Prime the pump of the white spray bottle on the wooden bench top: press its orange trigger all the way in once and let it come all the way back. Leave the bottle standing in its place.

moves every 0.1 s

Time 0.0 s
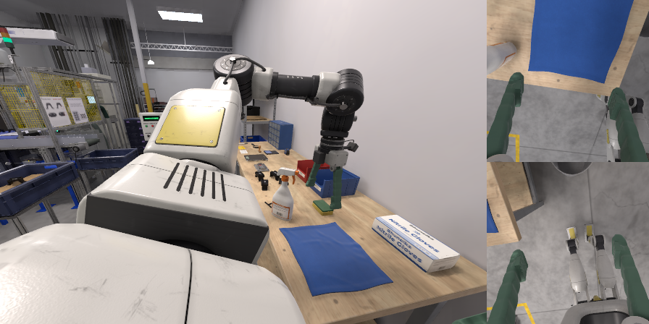C521 R571565260500600500517500401124e568485187 L568576369500600500517500401124e495488371

hold
L497498506502497498500
L492496515506493496500e483494499
L486494525510489494500e473486494
L482492533514485491500e466482489
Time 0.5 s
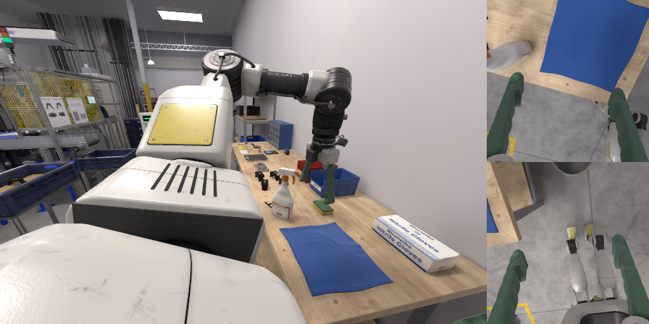C521 R571566260500600500517500401124e568485187 L563575377506599511529509405124e488485370

L480491538516483490500e464487491
L479490540516482490500e467497498
L479489541516482490500e471499499
L478490541517482490500e475492492
L477489540517482490500e480491490
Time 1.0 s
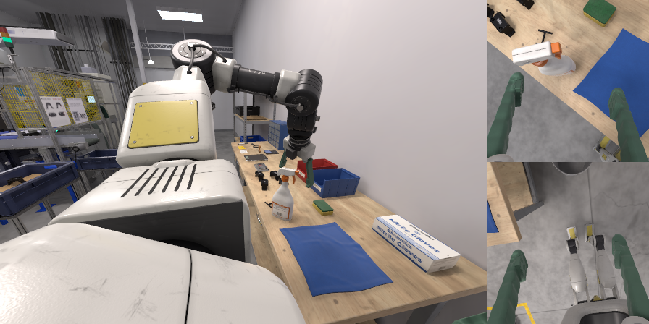C521 R571565260500600500517500401124e568485187 L552569399516589544562526426124e471481367

L478488538517482490500
L481490533514484491500
L486494525511489494500
L492497515507493497500
L497499506
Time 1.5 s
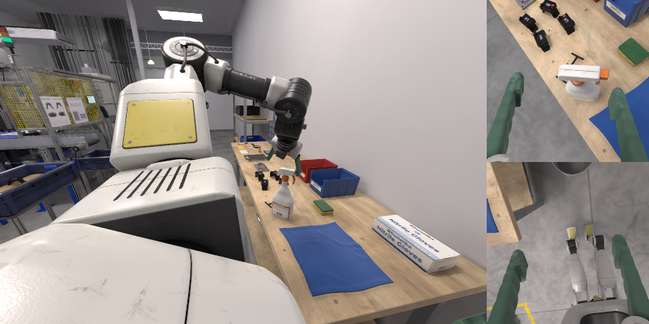C521 R571565260500600500517500401124e568485187 L544566412514576563580529447124e466481366

hold
L500500499
hold
L503509501500501500500
L509523501500502500500
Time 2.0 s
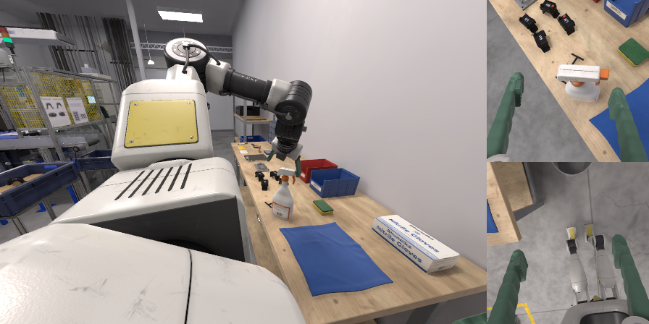C521 R571565260500600500517500401124e568485188 L545568413514576563579530446124e467481367

L511532506500502500500
L509533513
L506530516500501500500
L504525517
L503517514
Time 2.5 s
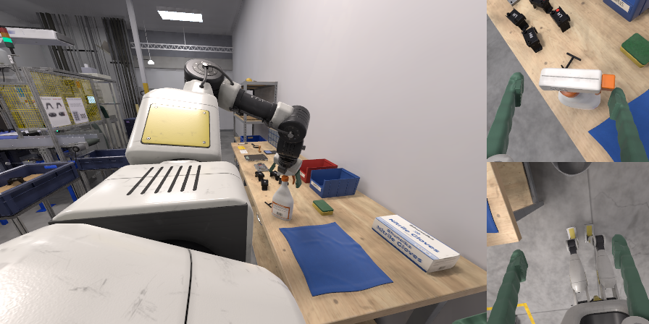C521 R571565260500600500517500401124e568485187 L549584420515576563578530445124e474490375

L503511509
L502507505
hold
hold
L500499500500500499460
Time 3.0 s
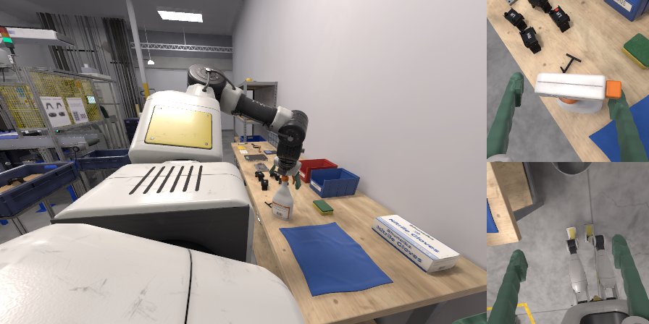C521 R571565260500600500517500401124e568485187 L550586422515576563578530445124e474493377

L500499500500500500460
L500500500500500500460
L500500500500500500460
L500500500500500500460
L500500500500500500470
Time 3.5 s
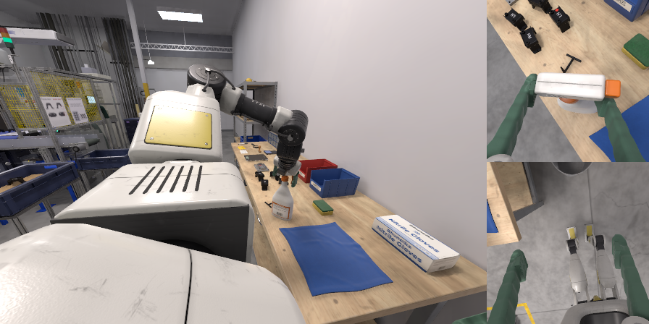C521 R571565260500600500517500401124e568485187 L549586422515576563578530445079e474493377

hold
hold
hold
hold
L501501500500500499537
hold
